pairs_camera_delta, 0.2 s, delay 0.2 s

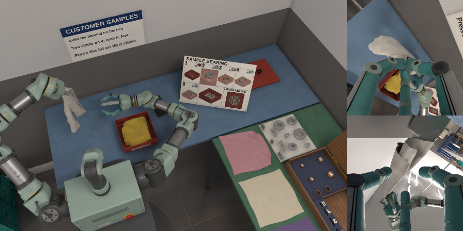R -379 -55 1627, -98 15 -11, 19 83 -53, 52, tips 0 -34 147, 30 18 147, -29 17 147. L -529 -115 1414, -10 2 100, -15 -99 0, 2, tips 0 10 144, 7 -3 143, -8 -4 143. Base. Camera 1560, 1 -54 -84

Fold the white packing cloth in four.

R: position x=-8 y=+4 z=-7 rotation rx=-0.1 ry=+1.7 rz=+2.7 grip=+1 thumb thumb_x=+0 thumb_y=+0 thumb_z=+0 index index_x=+0 index_y=+0 index_z=+0 middle middle_x=+0 middle_y=+0 middle_z=+0 | L: position x=+2 y=+3 z=-2 rotation rx=+0.1 ry=-3.1 rz=-8.8 grip=-1 thumb thumb_x=+0 thumb_y=-12 thumb_z=-7 index index_x=-17 index_y=+9 index_z=-12 middle middle_x=+17 middle_y=+10 middle_z=-12 | base forward=+0 left=+0 turn_left=+0.0
